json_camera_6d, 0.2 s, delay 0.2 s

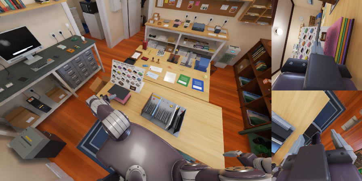R 522 391 471, 1 59 81, 39 74 -54, 94. L -220 56 967, 88 -39 27, 2 61 79, 1. Base. Head 33 54. Camera 918, 0 -59 -81
{"right": {"position": [0.522, 0.391, 0.471], "rotation": [0.919, -0.324, 0.224, 0.394, 0.740, -0.545], "gripper": 0.094}, "left": {"position": [-0.220, 0.056, 0.967], "rotation": [0.474, 0.694, -0.542, 0.019, 0.607, 0.795], "gripper": 0.001}, "base": [0.000, 0.000, 0.000], "head": [0.573, 0.937]}

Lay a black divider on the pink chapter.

{"right": {"position": [0.522, 0.391, 0.471], "rotation": [0.919, -0.323, 0.225, 0.394, 0.741, -0.544], "gripper": 0.094}, "left": {"position": [-0.219, 0.071, 0.986], "rotation": [0.477, 0.693, -0.541, 0.019, 0.607, 0.795], "gripper": 0.000}, "base": [0.000, 0.000, 0.000], "head": [0.573, 0.937]}
